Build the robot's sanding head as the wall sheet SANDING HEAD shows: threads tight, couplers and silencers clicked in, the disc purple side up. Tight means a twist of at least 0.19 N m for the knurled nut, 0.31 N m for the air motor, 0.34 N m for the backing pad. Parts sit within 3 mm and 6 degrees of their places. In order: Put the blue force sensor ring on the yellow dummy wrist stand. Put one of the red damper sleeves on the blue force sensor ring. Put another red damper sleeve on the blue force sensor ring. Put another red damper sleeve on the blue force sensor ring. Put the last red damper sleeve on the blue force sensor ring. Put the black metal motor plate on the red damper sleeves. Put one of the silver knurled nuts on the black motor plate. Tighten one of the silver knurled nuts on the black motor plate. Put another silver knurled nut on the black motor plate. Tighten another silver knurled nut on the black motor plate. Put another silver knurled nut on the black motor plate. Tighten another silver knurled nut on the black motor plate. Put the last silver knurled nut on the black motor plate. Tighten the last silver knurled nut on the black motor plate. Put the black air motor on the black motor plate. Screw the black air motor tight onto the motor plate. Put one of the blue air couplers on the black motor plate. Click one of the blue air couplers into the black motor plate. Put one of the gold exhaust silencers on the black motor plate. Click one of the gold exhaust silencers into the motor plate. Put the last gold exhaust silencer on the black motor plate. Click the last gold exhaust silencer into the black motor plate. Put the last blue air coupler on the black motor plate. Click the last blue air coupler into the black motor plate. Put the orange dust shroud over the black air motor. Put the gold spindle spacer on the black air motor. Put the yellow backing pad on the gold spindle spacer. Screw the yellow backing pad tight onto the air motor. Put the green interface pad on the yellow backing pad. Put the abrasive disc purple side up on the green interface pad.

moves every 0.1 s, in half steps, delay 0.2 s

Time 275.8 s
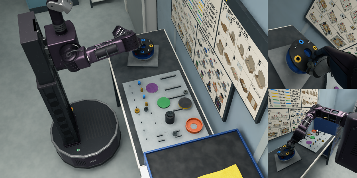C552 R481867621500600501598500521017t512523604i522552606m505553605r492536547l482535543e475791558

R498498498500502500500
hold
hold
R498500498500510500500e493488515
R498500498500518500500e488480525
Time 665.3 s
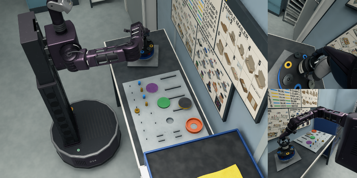C552 R492856630499600501538500592045t512511604i520568605m505568605r491536547l482535543e478796543

hold
R498498500
hold
R498500500
hold
R496500502
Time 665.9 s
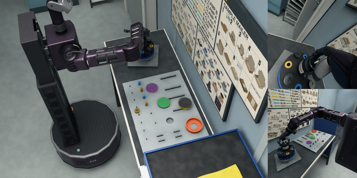C552 R492857630499600501538500592045t512511604i520568605m505568605r491536547l482535543e478796543

hold
R496498502
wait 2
R496498502498510498500t503530492i499484497
R496498502498522498500
R496498502498532500500t504529493i498485498
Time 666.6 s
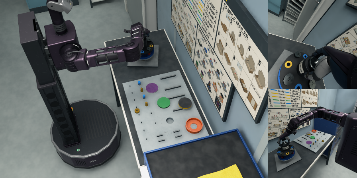C552 R492857630499600501538500592045t511511604i520568605m505568605r491536547l482535543e478796543

R498498502500538500500
R498498502500550500500
R498498502500564500500
R498498502498572500500t505528493m500486497
R498498502498574500500
